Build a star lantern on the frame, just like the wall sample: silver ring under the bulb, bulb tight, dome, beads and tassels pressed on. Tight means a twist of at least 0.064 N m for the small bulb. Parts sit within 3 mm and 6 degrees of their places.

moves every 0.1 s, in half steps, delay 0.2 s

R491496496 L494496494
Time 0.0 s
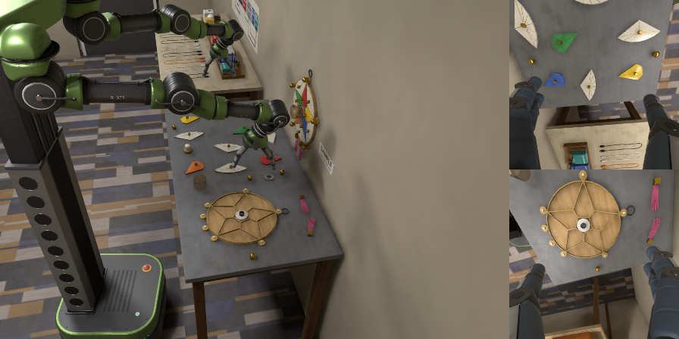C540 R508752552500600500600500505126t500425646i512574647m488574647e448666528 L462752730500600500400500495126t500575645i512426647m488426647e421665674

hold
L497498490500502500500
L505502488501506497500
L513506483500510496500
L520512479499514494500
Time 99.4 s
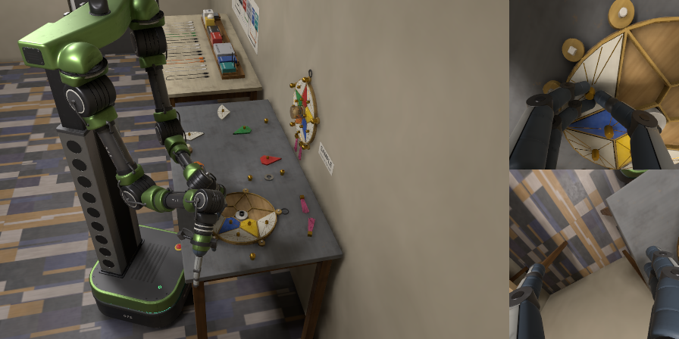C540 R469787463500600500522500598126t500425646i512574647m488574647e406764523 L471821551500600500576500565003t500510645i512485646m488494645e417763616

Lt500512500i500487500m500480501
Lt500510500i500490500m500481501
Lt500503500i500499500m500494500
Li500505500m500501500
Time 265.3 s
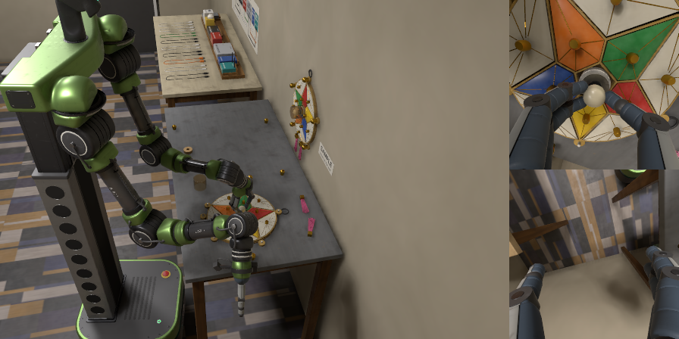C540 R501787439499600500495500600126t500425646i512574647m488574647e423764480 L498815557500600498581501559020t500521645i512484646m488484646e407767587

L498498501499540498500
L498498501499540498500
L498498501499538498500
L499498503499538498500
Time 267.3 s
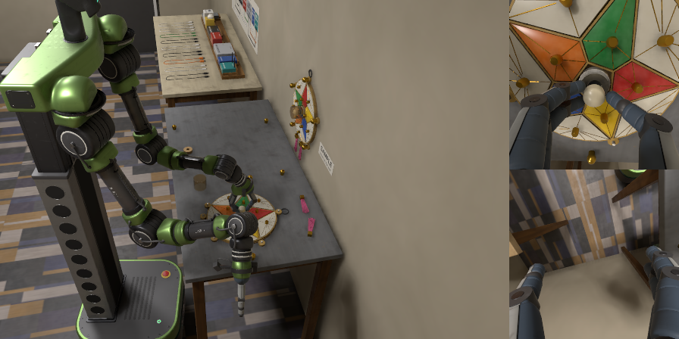C540 R501787439499600500495500600126t500425646i512574647m488574647e423764480 L498814557500600498599501517028t500525645i512480647m488480647e402769591

hold
Lm500499500
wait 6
L498500501500492500500
L498500501500470500500
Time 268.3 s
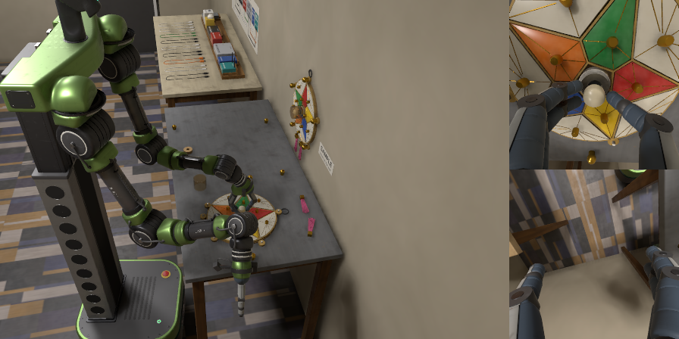C540 R500787439499600500495500600126t500425646i512574647m488574647e423764480 L498814557500600498599501517031t500525645i512477647m488477647e402769591

L498498501501446502500
L498498501501428502500
L498498501501422502500
L498498501500422500500
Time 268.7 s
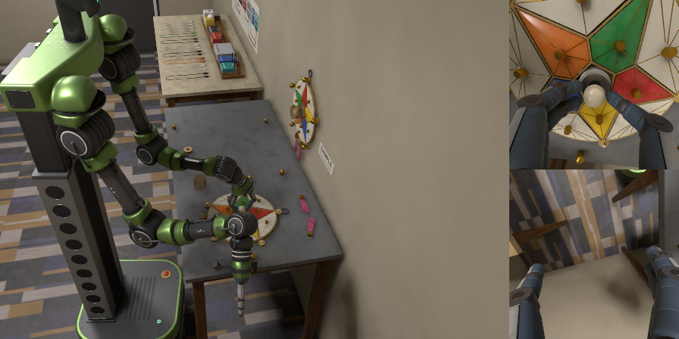C540 R500787439499600500495500600126t500425646i512574647m488574647e423764480 L498815557499600498591502542031t500525645i512477647m488477647e405768589

L497498502500424500500
L499498503501424502500
L499498503499422503500
L498498501499430503500
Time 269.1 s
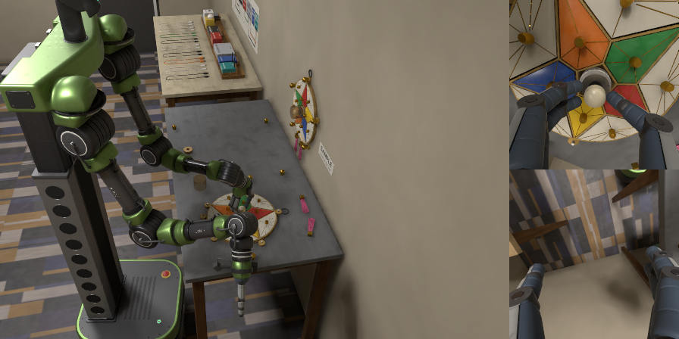C540 R500787439500600500495500600126t500425646i512574647m488574647e423764480 L498815557500600497558502582031t500525645i512477647m488477647e410766585

L498498501501454502500
L498498501501478502500
hold
hold
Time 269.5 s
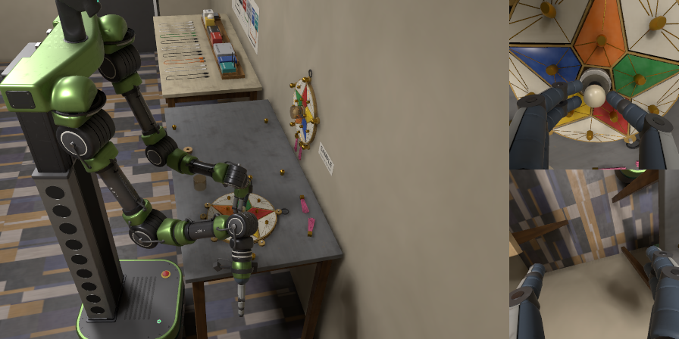C540 R501787439499600500495500600126t500425646i512574647m488574647e423764480 L498815557500600498534502594031t500525645i512477647m488477647e415763582

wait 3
Lt500496500i500506500m500505500
hold
L498498504t500496500m500505500
Lt500501500i500506500m500505500
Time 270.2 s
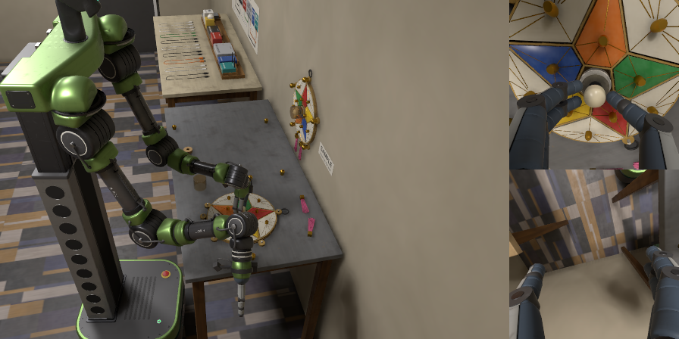C540 R501787439499600500495500600126t500425646i512574647m488574647e423764480 L498815557499600498534503594027t500523645i512479647m488478647e416763582

Lt500501500i500506500m500505500
Li500501500m500505500
Lt500498500i500502499m500501500
Lt500495499i500504498m500503499
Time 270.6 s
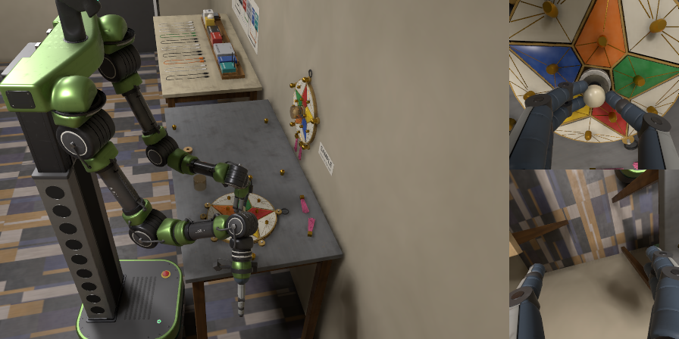C540 R500787439500600500495500600126t500425646i512574647m488574647e423764480 L498814557499600497534503594022t500523645i512484647m488484647e415763582

Lt500494498i500505498m500503498
Li500505498
hold
Lt500496499
Lm500504499
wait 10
L498500501500508500500
L498500501499530498500
L498500501499554498500t500495499i500505499
L497498502501572497500
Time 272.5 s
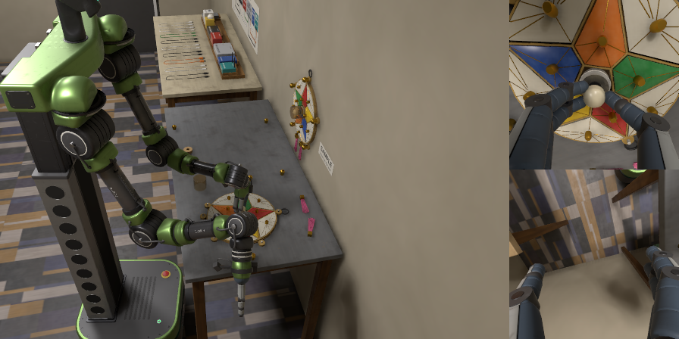C540 R500787439499600500495500600126t500425646i512574647m488574647e423764480 L498815557499600498537503593020t500521645i512484647m488484646e415764583

L497498502501576497500i500506499
L497500502501578497500t500494498i500506498m500504499
L498500501499578498500m500505499
L498500501499578498500t500493498
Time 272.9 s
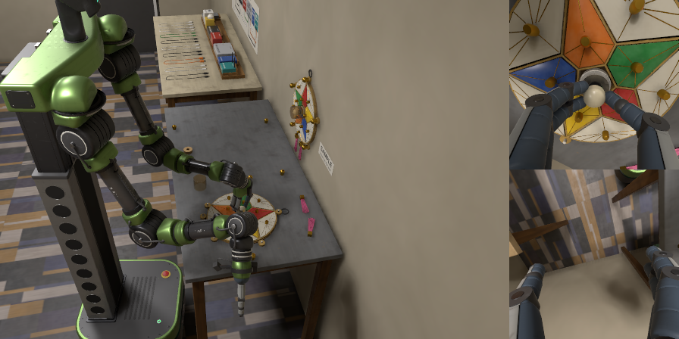C540 R500787439499600500495500600126t500425646i512574647m488574647e423764480 L497815557499600498571502571020t500521645i512485647m488484646e408766586

L498500501498578497500
L498500501498570497500
L499498503498546497500
hold
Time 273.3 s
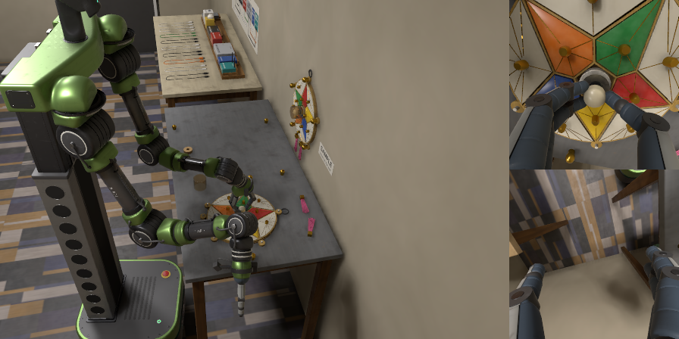C540 R500787439499600500495500600126t500425646i512574647m488574647e423764480 L497815557499600498596501526019t500521645i512485647m488485647e403768590

hold
hold
hold
Lt500496499i500504499m500503499
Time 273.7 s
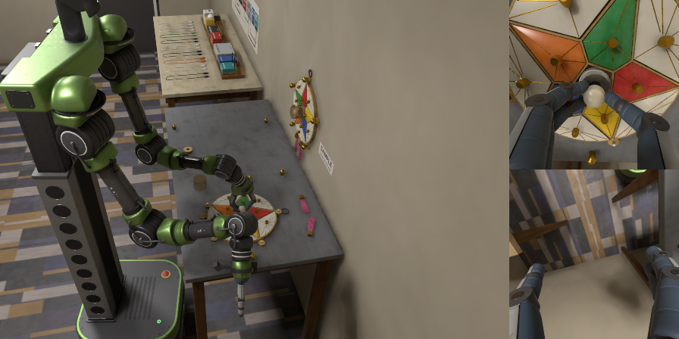C540 R500787439499600500495500600126t500425646i512574647m488574647e423764480 L498814557500600498598501517021t500521645i512484647m488484647e402769591

Lt500499500i500501500m500501500
Lt500501500i500499500m500499500
Lt500502500i500498500m500498500
Lt500504500i500496500m500496500
Lt500504500i500496500m500496500
Lt500502500i500496500m500496500
Lt500499500i500495500m500495500
Lt500499500m500497500
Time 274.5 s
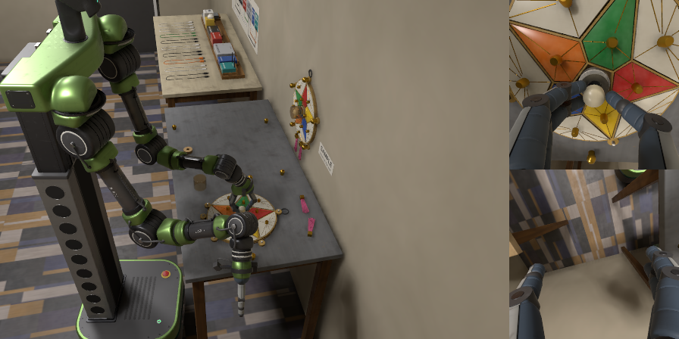C540 R501787439499600500495500600126t500425646i512574647m488574647e423764480 L498815557500600498598501517029t500525645i512480647m488480647e402769591

hold
hold
hold
Li500500499
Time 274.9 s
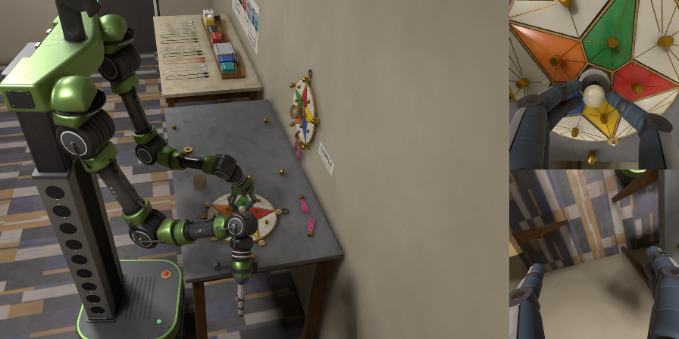C540 R500787439499600500495500600126t500425646i512574647m488574647e423764480 L498815557500600498598501517031t500524645i512476646m488477647e402769591

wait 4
L498498501500492500500
L497500502500470500500
L498500501501446502500
L497500499499430503500
L498498501501424502500
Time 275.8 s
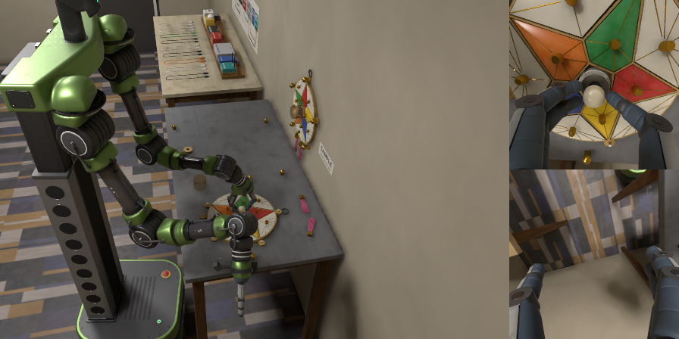C540 R500787439499600500495500600126t500425646i512574647m488574647e423764480 L497815557500600497595501531031t500524645i512476646m488477647e403768590

L498498501501422502500
L498498501501422502500
L500496500501422502500
L499498503501422502500
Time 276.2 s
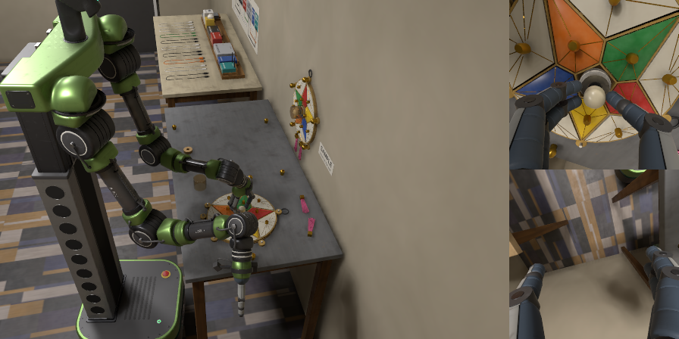C540 R501787439499600500495500600126t500425646i512574647m488574647e423764480 L497815557500600497571502570031t500524645i512476646m488477647e409766586

L499498503501430502500
L499498503500454500500
L498498501
hold
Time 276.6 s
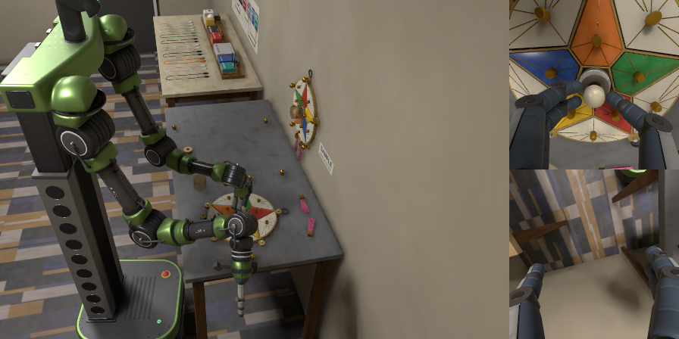C540 R501787439499600500495500600126t500425646i512574647m488574647e423764480 L498815557500600497537502593031t500524645i512476646m488477647e415764583

hold
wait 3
Lt500495500i500504500m500506499
hold
Li500504500
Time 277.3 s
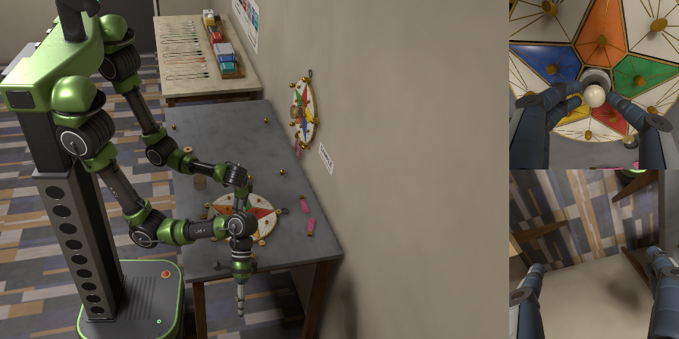C540 R501787439499600500495500600126t500425646i512574647m488574647e423764480 L498815557500600497535502594030t500524645i512477646m488477647e415763582

Lt500501500i500504500m500505500
Lt500501500i500504500m500504500
Li500504500m500504500
Li500504500m500499500
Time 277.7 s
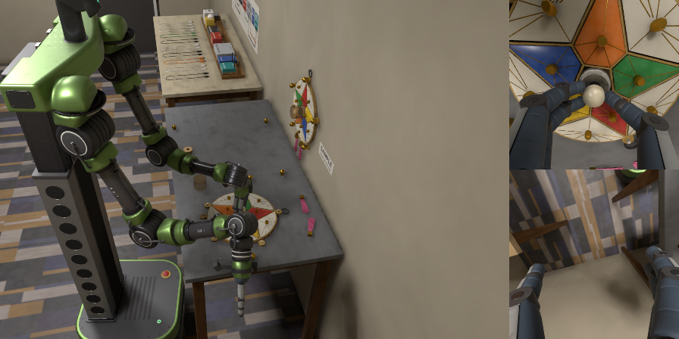C540 R500787439499600500495500600126t500425646i512574647m488574647e423764480 L498815557500600497535502594022t500522646i512483646m488484647e415763582

Li500504500
Lt500499500i500499500m500501500
Lt500495499i500502499m500504499
hold
Lm500504499
Lt500496498i500503499m500504499
hold
Lt500495498i500504499m500505499
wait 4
Lm500505498
Lt500494499
Li500504499
hold
hold
L498498501500506500500t500494498
L498498501500530500500
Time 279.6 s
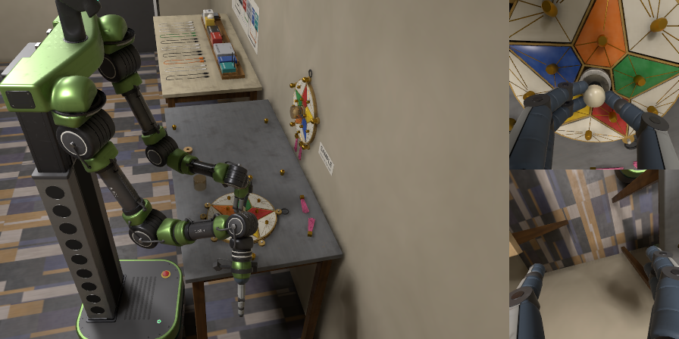C540 R500787439499600500495500600126t500425646i512574647m488574647e423764480 L498815557500600497535502594020t500521645i512484646m488484647e415763582

L497500502500554500500
L497500502499572498500
L497498502501576497500m500506498
L497498502501578497500
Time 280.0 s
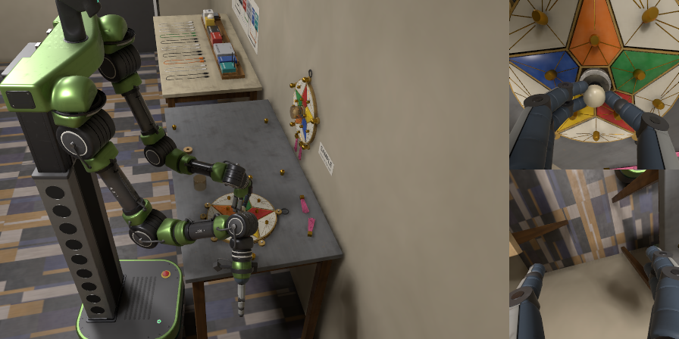C540 R501787439499600500495500600126t500425646i512574647m488574647e423764480 L498815557499600497562503578019t500521645i512484646m488485647e412765584

L497500502501578497500
L499500503499578498500
L499500503498578497500
L499498503498570497500
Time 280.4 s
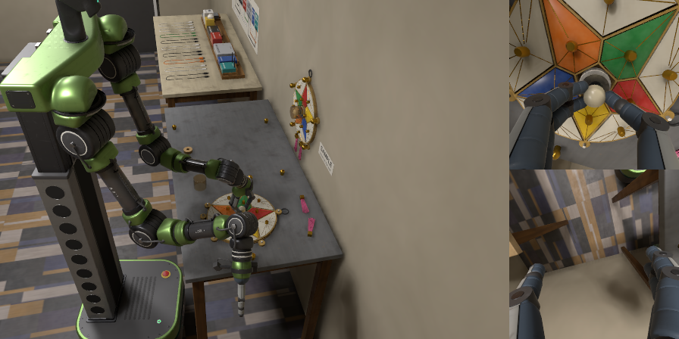C540 R500787439499600500495500600126t500425646i512574647m488574647e423764480 L498815557499600498588502547019t500521645i512484646m488485646e406767588

L499498503498546497500
L498498501499522498500
hold
hold
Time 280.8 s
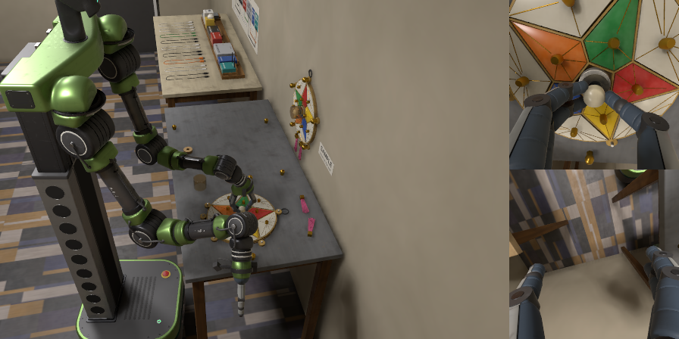C540 R500787439499600500495500600126t500425646i512574647m488574647e423764480 L498815557499600498598501517019t500521645i512484646m488485646e402769591

hold
Lt500496499i500503499m500503499
Lt500499500i500501500m500501500
Lt500501500i500499500m500499500
Lt500503500i500497500m500498500
Lt500504500i500496500m500496500
Lt500504500i500496500m500496500
Lt500501500
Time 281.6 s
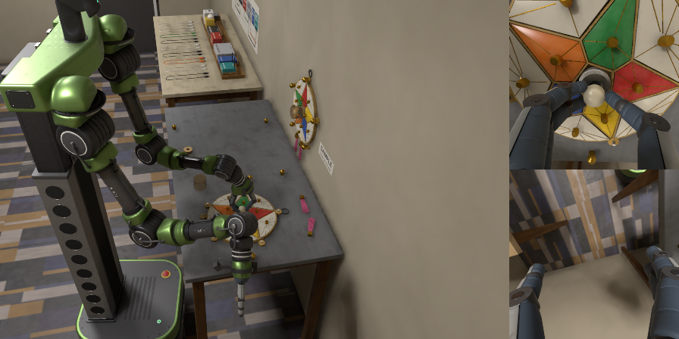C540 R500787439499600500495500600126t500425646i512574647m488574647e423764480 L498815557500600498599501517024t500523646i512482647m488483647e402769591

Li500496500m500495500
hold
Lm500497500
hold
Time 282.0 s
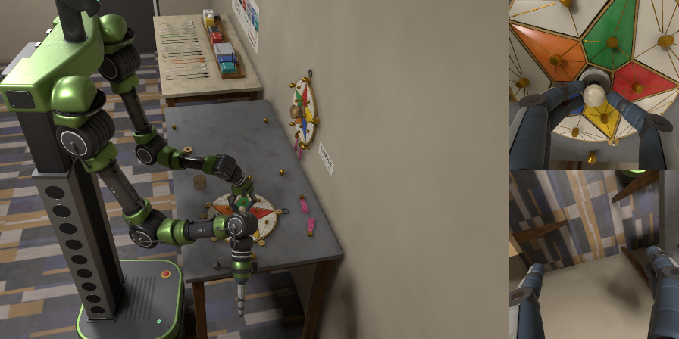C540 R500787439499600500495500600126t500425646i512574647m488574647e423764480 L498815557500600498599501517030t500525646i512478647m488478647e402769591

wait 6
L498500501500492500500
L497500502500470500500
L498498501501446502500
L498498501501430502500
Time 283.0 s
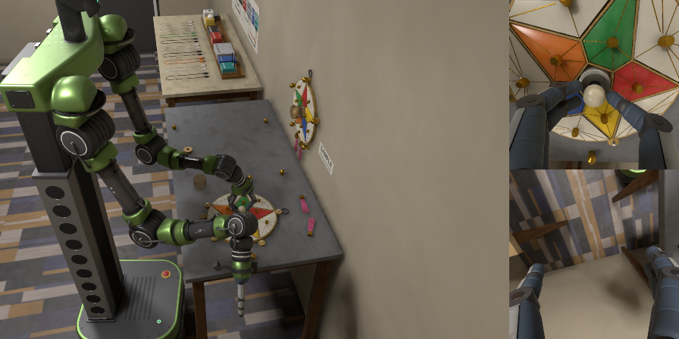C540 R500787439499600500495500600126t500425646i512574647m488574647e423764480 L498815557499600498598501520031t500525646i512477647m488477647e403769591

L498498501501424502500
L499498503500422500500
L498498501501422502500
L498498501501422502500
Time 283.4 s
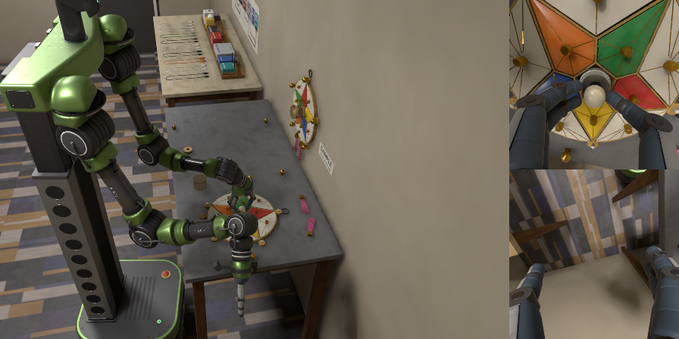C540 R501787439499600500495500600126t500425646i512574647m488574647e423764480 L497815557500600497579502561031t500525646i512477647m488477647e407767587

L498498501501422502500
L498498501501430502500
L501498502500454500500
hold
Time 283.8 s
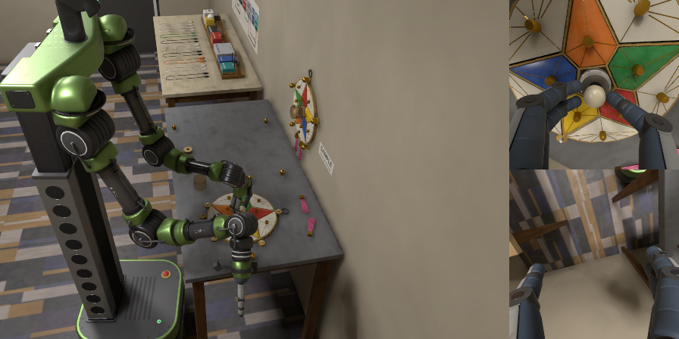C540 R501787439499600500495500600126t500425646i512574647m488574647e423764480 L497815557500600497548502588031t500525646i512477647m488477647e414764583

hold
L497498502
hold
hold
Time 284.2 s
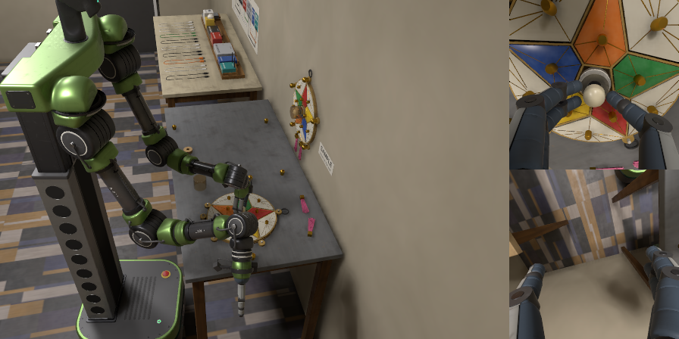C540 R500787439499600500495500600126t500425646i512574647m488574647e423764480 L498815557500600498535502594031t500525646i512477647m488477647e415763582

hold
Lt500495500i500505500m500506500
hold
Lt500495500i500505500
Lt500499500i500505500m500506500
Lt500500499i500505500m500506500
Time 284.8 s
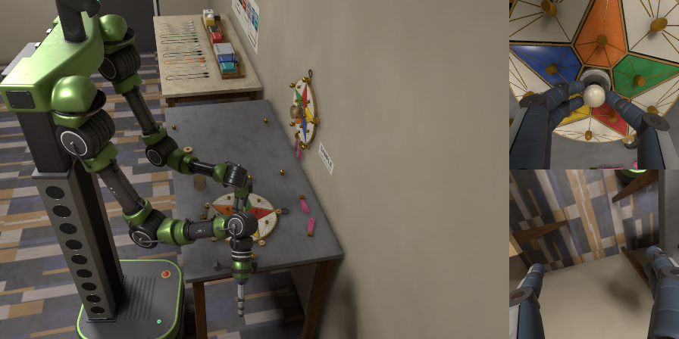C540 R501787439499600500495500600126t500425646i512574647m488574647e423764480 L498815557500600498535502594023t500521646i512481647m488482647e415763582

Li500505500m500506500
Lt500496499i500501499m500502499
Lt500493498i500503498m500504498
Lt500491498i500504498m500505497
Lm500505498
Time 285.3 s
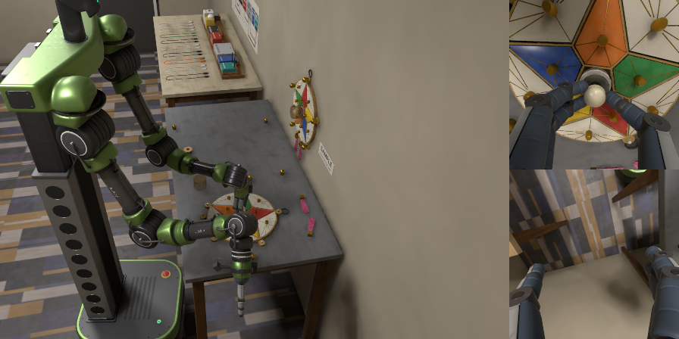C540 R500787439499600500495500600126t500425646i512574647m488574647e423764480 L498815557500600498535502594020t500521645i512483646m488484647e415763582

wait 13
L498498501500506500500
L498498501500530500500
L498498501500554500500
L497498502499572498500
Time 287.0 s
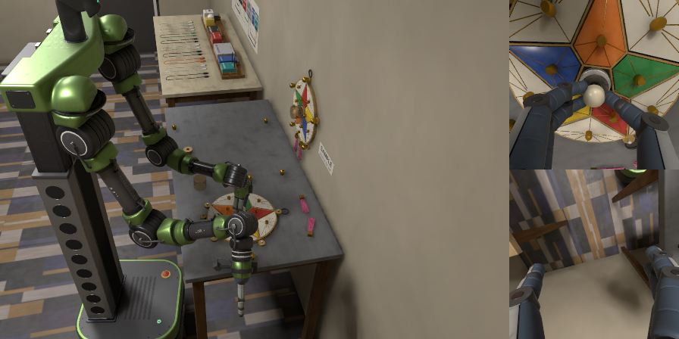C540 R501787439499600500495500600126t500425646i512574647m488574647e423764480 L498815557500600498540502592020t500520645i512483646m488484647e414764583

L497498502499576498500
L497500502499578498500
L498500501499578498500
L498500501498578497500
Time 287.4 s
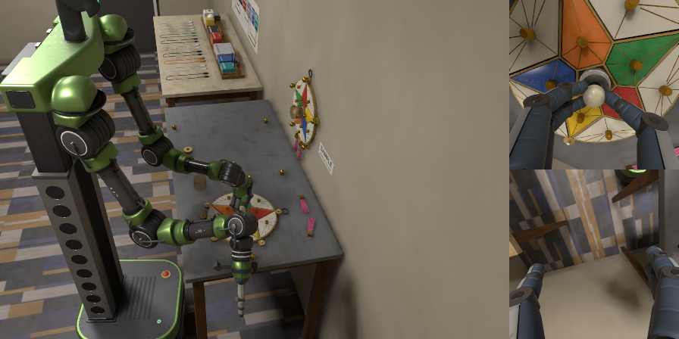C540 R501787439499600500495500600126t500425646i512574647m488574647e423764480 L498815557499600498579502562019t500520645i512484646m488484647e408766586

L497500502500578496500
L497498502500570496500
L498498501499546498500
hold
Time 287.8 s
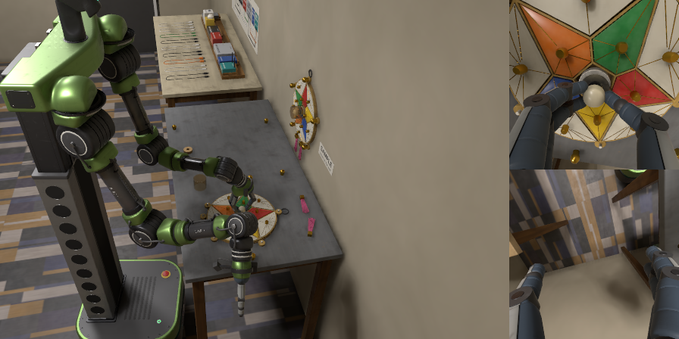C540 R500787439499600500495500600126t500425646i512574647m488574647e423764480 L498815557499600498597501526019t500520645i512484646m488484647e403768590

hold
hold
Li500504499m500504498
Lt500497499i500502499m500502499
Lt500501500i500499500m500499500
